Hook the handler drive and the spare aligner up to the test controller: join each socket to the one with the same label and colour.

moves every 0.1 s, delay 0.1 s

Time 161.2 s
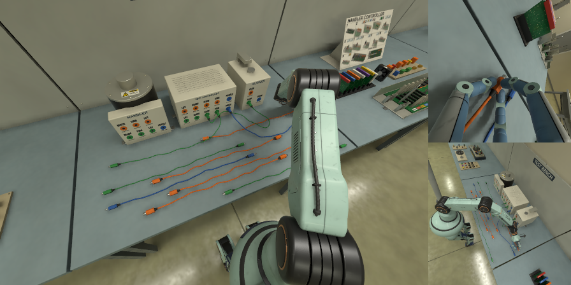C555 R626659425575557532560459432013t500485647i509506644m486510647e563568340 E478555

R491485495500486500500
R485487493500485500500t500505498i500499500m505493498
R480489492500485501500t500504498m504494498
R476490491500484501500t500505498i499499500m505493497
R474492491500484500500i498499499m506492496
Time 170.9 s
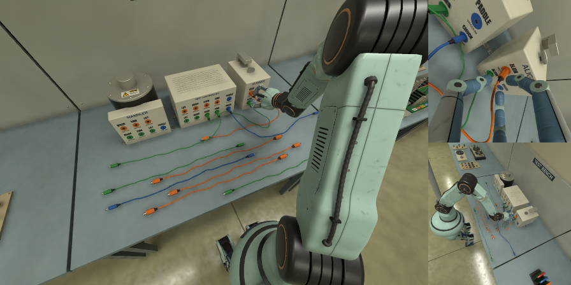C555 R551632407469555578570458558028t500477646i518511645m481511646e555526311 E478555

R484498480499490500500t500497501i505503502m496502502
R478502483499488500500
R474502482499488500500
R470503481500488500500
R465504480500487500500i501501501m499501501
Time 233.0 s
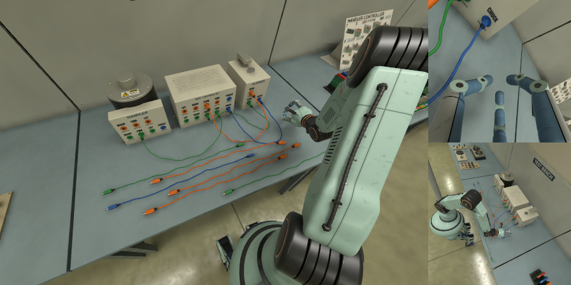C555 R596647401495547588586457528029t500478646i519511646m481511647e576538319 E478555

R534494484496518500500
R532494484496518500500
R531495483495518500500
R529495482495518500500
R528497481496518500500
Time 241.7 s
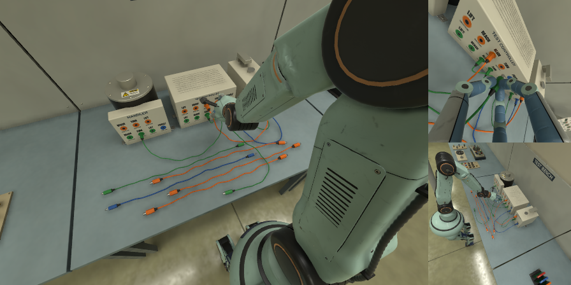C555 R503618376480557579576459550008t500485647i506504644m488508647e536510281 E478555

R460524488500494501500
R462527490500494501500
R465530492500494500500
R469531495500495500500
R474533500500497501500
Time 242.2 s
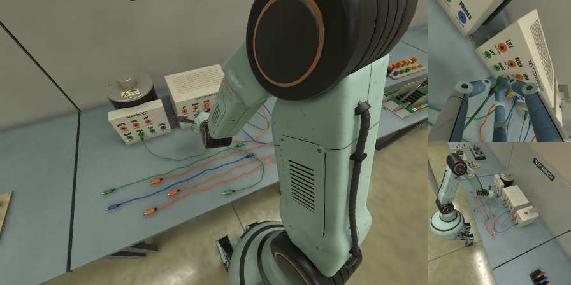C555 R482633370472557577571458557009t500485646i507504644m488507647e524517292 E478555

R478536504500498501500
R481537511
R483533516501501500500
R487522518
R491510517i500499500m504494497
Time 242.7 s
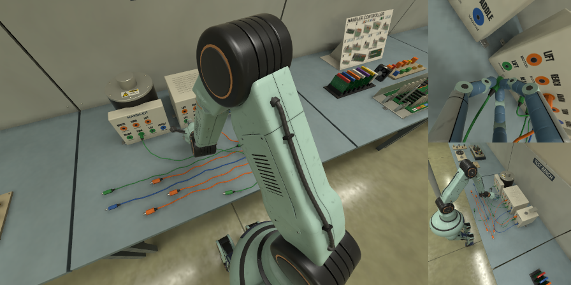C555 R471651376471557577570458557009t500485646i507504644m488507647e509532306 E478555

R497502511500500501500t500505498i499499500m505494497
hold
R500500500t500504498i500501500m504495498
Ri501500500
hold
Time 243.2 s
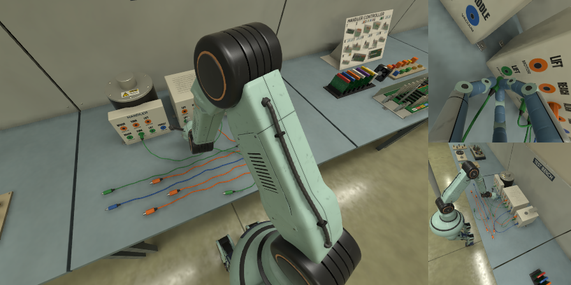C555 R469653380470556577571459557009t500485646i507504644m488508647e508535309 E478555

hold
R499499501
R498499503
R497498504
R497498505
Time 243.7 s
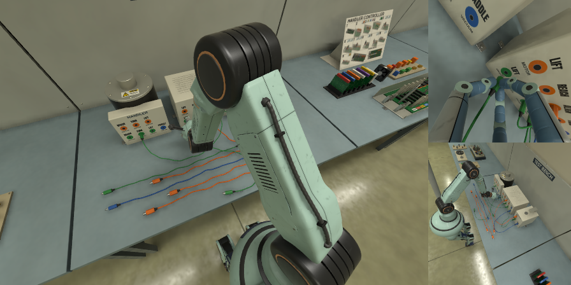C555 R469652380470556577571459557009t500485646i507504644m488508648e508535309 E478555

R497498504
R497499503
R498499502499500500500
hold
hold
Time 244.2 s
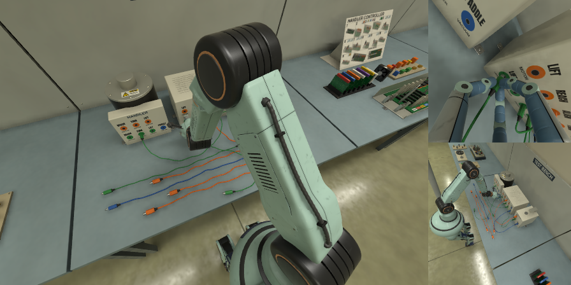C555 R467651382470557577571459558009t500485646i507504644m488508648e508535309 E478555

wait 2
R501499501
R502499502
R502500502
hold
R500501501
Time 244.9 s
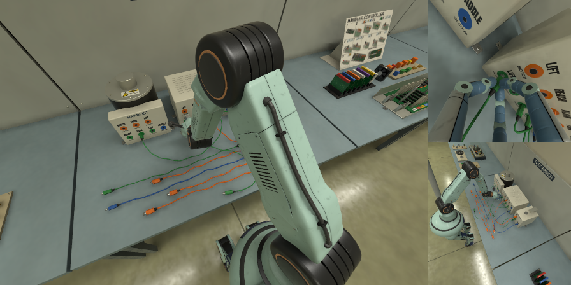C555 R468651383470557577571459558009t500485646i507504644m488508648e508535309 E478555

R500501502
R500500502
hold
R499500502
R498500503
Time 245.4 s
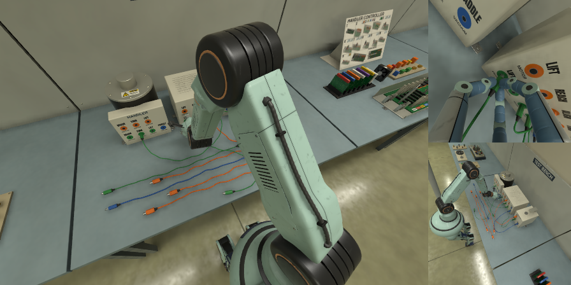C555 R468651383470557577571459558009t500485646i507504644m488507648e508535310 E478555

hold
Rt500505499i499500500m506494497
Rt500503499m504496498
hold
hold
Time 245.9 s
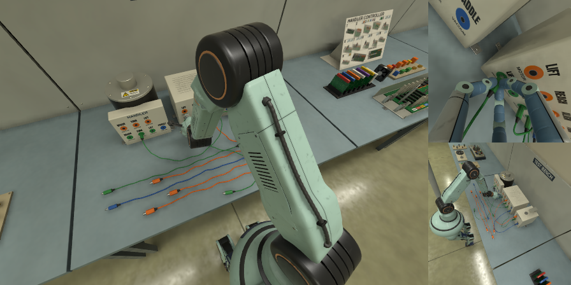C555 R468651384470557577571459558006t500486646i507504644m489505647e508536310 E478555

R501500500
R501501499
hold
R500501499
R500501500
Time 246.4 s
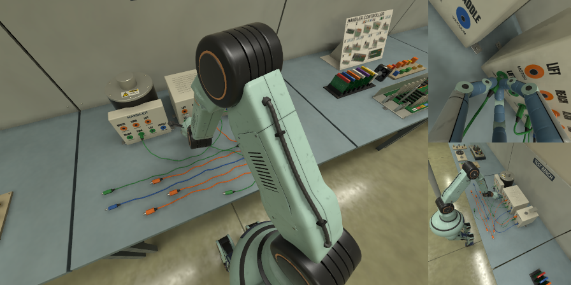C555 R468652383470557577571459558006t500486646i506504644m489505647e508536310 E478555

R499501501
hold
R499500501
R499499501
R499500501
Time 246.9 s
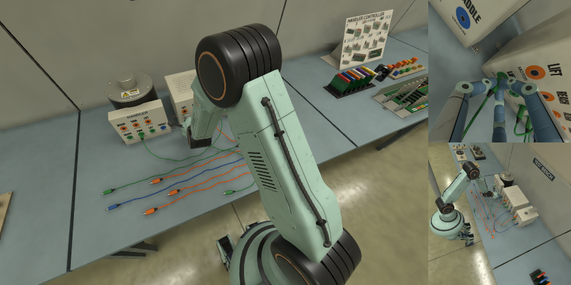C555 R468652384470557577571459558006t500486646i506504644m489505647e508536310 E478555

R499500501
hold
hold
hold
hold
R499500501t500504498m505497497
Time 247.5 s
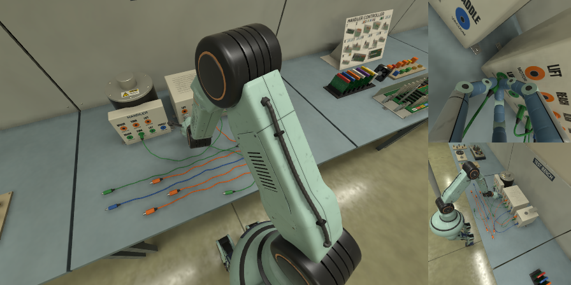C555 R467652384470557577571459558006t500486646i506504644m489505647e508536310 E478555

R499500502i499499499m506496497
Rt500505498i497498498m507496496
Rt500506497i496498497m508494495
Rt500507497i495497497m509493494
Rt500508497i495497497m510493494
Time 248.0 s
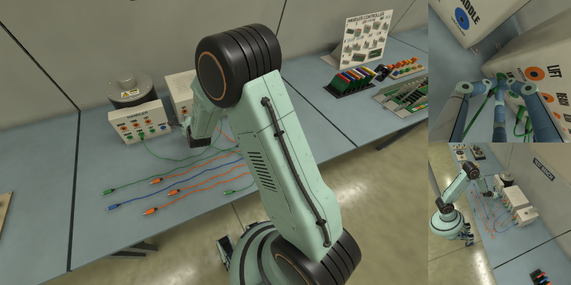C555 R467652384470557577571459558004t500487645i505503643m490506646e508536310 E478555

Rt500509496i494497497m512492493
Ri494496496
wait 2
Rt500510494i492495494m514490491
R499501502t500511494i491495494
R499501503
R499501503
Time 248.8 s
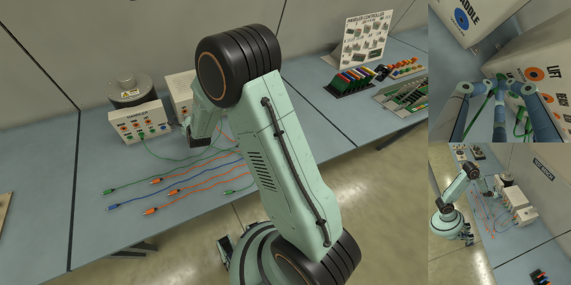C555 R467652385470557577571459558003t500488645i504502643m490506646e508536310 E478555

R499501503
R499501504
R499501504
R499501504
R498501505
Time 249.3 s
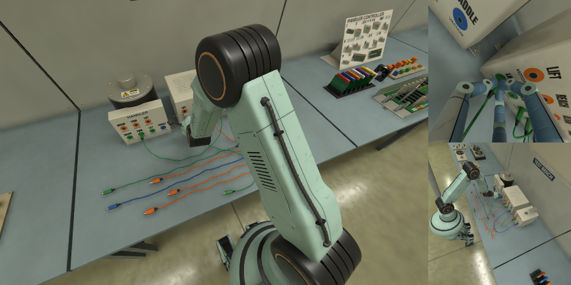C555 R467652385470557577571459558003t500488645i504502643m490506646e508536311 E478555

R498501505
R498501505m516491490
R498500505
R497500506
R497501506
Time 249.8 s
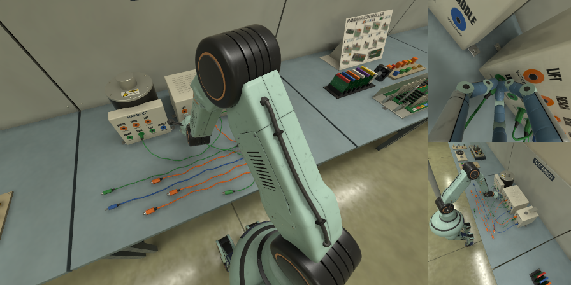C555 R466652386471557576571459558000t500489645i502501641m490505646e508537311 E478555

R497501505501500500500
hold
hold
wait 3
R499499502
R500497500t500509496
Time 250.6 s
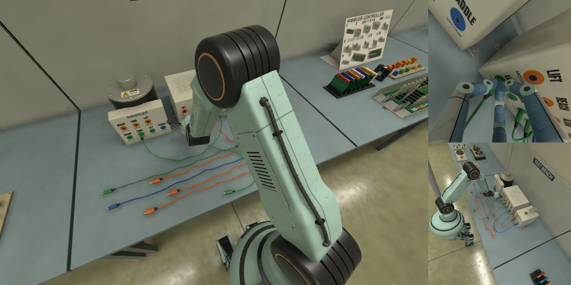C555 R466652386471557577571459558000t500489644i502501641m490506646e508537311 E478555

R501498497t500504498i500500499m510494493
R502499495t500495501i510506504m499501498
R502501494t500489502i517510505m489504501
R501500494t500488502i516510505m487505502
R502500494t500490502
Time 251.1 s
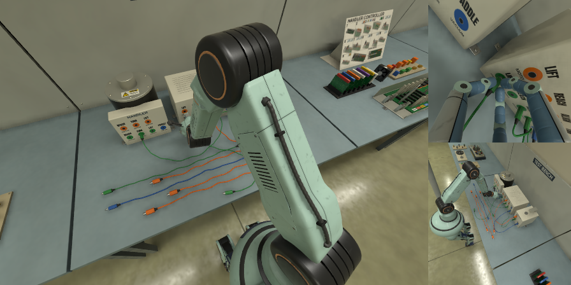C555 R467651384470557577571459557016t500482646i512507645m487508645e508536310 E478555

R503501494501500500500t500497500i505503501
R502504497506500502500m499501500
R500507499512499505500
R499508500514499506500
R499507501515499506500
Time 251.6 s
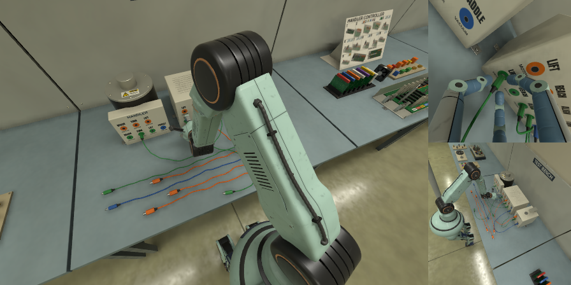C555 R468653382468546583572456553030t500477646i520512647m480512647e506539312 E478555

R500506501516499506500
R500506500515498506500
R500505500509499504500
hold
hold
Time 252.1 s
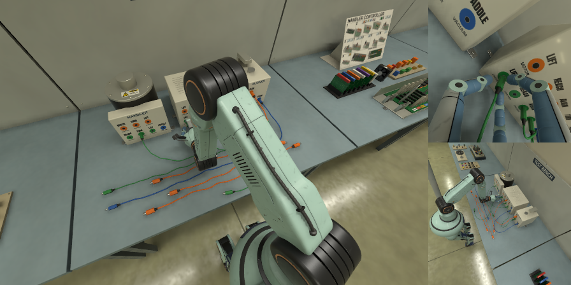C555 R468655383463524590575452544030t500477646i520512647m480512647e500554319 E478555

hold
hold
R500499500t500505500i496497500m505497500
hold
R499499500i496497500m505497500
Rt500505500i495497500m505497500
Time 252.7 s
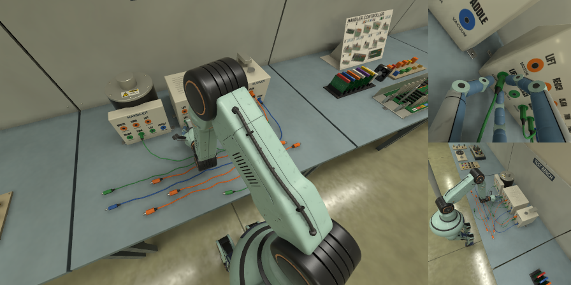C555 R467655383463524590575452544021t500481646i517509647m484509647e500553319 E478555

Ri495498500m505497500
Rt500505500i495498500m505497500
Rt500505500i495497500m501500499
Rt500505500i495497500m500500499
Rt500502499i496498498m506497497
